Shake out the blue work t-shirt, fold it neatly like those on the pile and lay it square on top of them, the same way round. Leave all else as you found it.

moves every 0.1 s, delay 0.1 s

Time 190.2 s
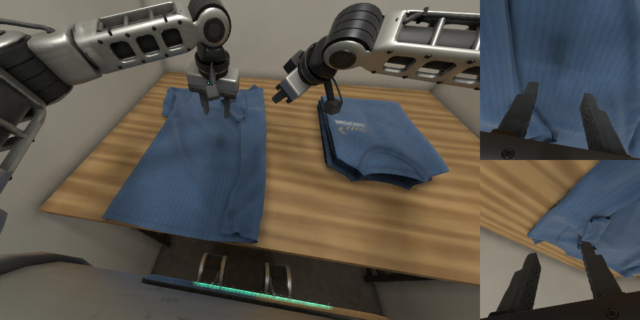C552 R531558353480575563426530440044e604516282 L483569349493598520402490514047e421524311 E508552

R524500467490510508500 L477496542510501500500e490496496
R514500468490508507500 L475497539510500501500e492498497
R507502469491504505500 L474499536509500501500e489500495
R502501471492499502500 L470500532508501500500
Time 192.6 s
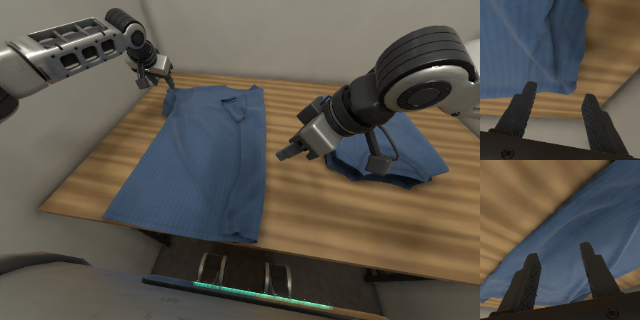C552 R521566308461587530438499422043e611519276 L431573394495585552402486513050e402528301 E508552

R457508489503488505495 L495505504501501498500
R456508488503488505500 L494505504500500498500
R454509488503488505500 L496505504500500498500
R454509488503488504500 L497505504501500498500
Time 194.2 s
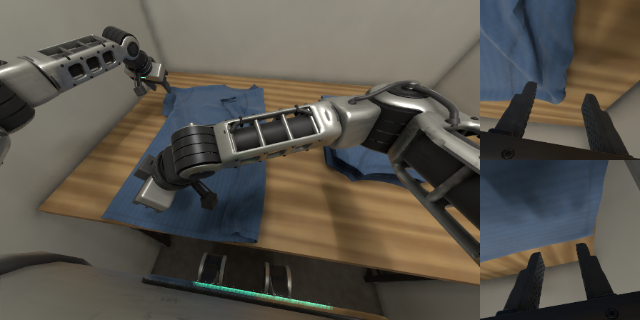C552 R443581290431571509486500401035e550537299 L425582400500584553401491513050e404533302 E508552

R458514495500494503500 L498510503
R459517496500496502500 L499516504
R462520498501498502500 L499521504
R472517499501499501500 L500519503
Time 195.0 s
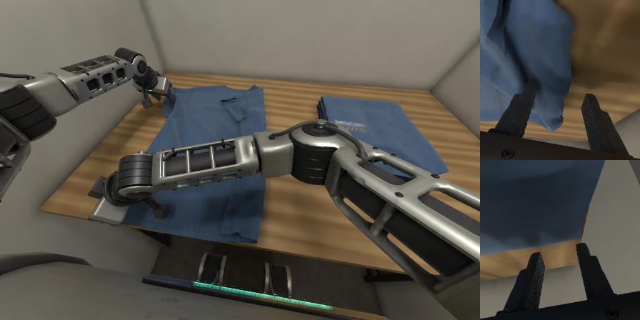C552 R419593288427568504495500400035e531548292 L424593402500584554401491513050e407538303 E508552

R500500500
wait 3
R500503500 L499502500
R500506501 L498504500
R500507501 L498504500
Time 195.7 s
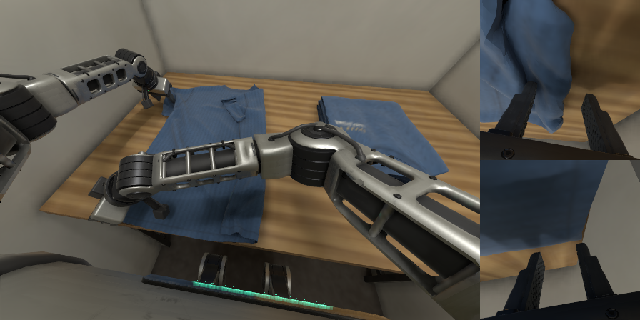C552 R419593288427568504495500400035e530548292 L424593402500584554401491513050e407538303 E508552

R500506501500500500495 L499503500500500500493
hold
R501501501500500500494 L501501500500500500493
L502500500
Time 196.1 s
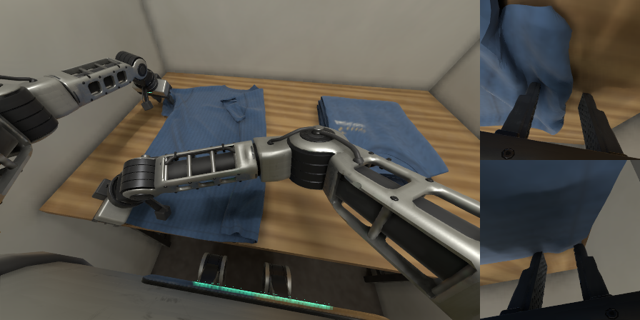C552 R419595288427568504495500400030e530549292 L423594402500585553401491513043e407538303 E508552

R501501502500500499495 L502500500500500500493
hold
R501501502500500500494 L501500500500500500490
L501500500500500500490
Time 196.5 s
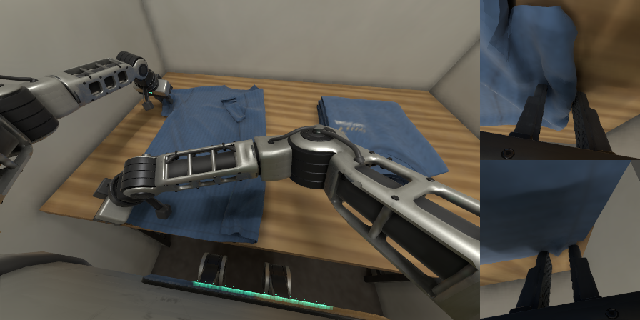C552 R419595288427568504495500400020e531549292 L424594402500585553401491513029e407538303 E508552

R501501501500500500496 L501500500500500500495
L501501500
R500501501500500499497 L501501500500500500494
L502500500
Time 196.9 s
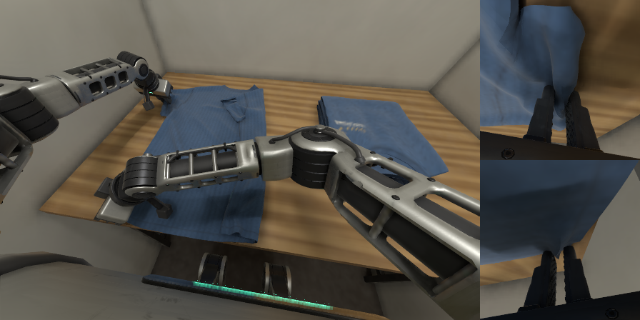C552 R419595289427568504495500400010e531549292 L424594402500584553401491513014e408538303 E508552

R500501501
hold
R500501501500500500495
hold
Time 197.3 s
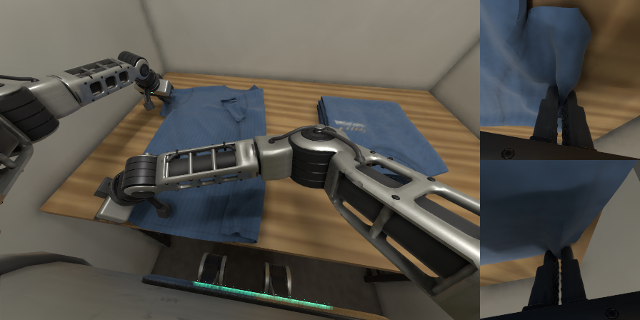C552 R419595289427568503495500400003e531549292 L425594402500585553401491513007e408538303 E508552

L501500500
hold
hold
hold
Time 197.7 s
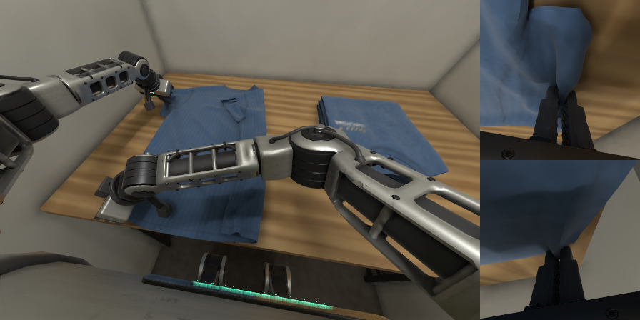C552 R419595289427568503495500400003e531549292 L425594402500584553401491513007e408538303 E508552

hold
L500501500
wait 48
R501497501 L501495500
R502493500 L503489500
R503487500 L505482499501500501500
R505484500 L507478498501500502500
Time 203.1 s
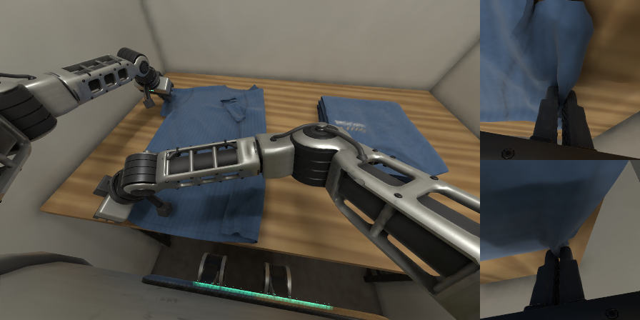C552 R420592289427568503495500400003e532548293 L426590402499584554401491513007e407537303 E508552

R507484500 L509477499501500502500
R507485500 L511477500501500502500e501487503
R508486499 L513480499501500503500
R510487499 L515482499501501503500
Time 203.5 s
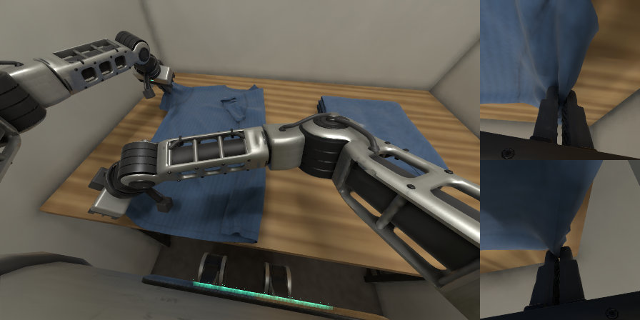C552 R423586289427568503495500400003e534545294 L430581402497583555402488513007e407533303 E508552

R511489499500500501500 L517484498501501504500
R512492499500500502500 L519485498501500505500
R514493498 L520487497501500505500
R515493498500500502500 L522489497501500505500
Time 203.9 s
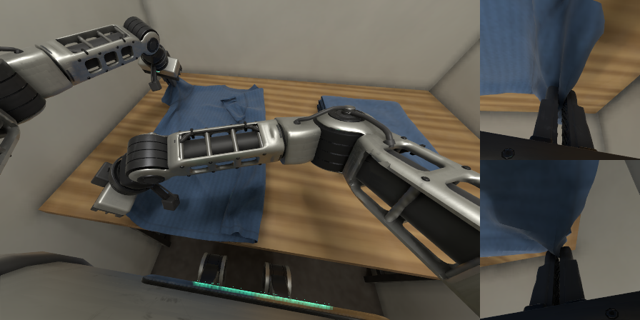C552 R428582289426567504495500400003e539544296 L437575401492582556403481514007e409529305 E508552

R514494498 L522490496501500505500
R514496498500500501500 L524492496501500505500
R515497498500500501500 L523493497501500504500
R515497498 L524494497501500504500
